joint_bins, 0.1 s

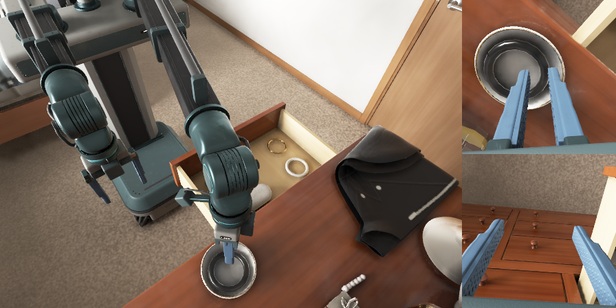R joints 2 96 96 0 -90 -2, 644 -192 195, 0 0 -100, 0 100 0, 80. L joints -15 226 235 2 -82 58, 913 -77 197, 13 -8 -99, -67 73 -14, 20. Torso joints 701. Camera 1051 -184 744, -49 37 -79, 60 80 1

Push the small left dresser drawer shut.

128 128 128 128 128 128 255 130 124 124 135 135 124 65 128
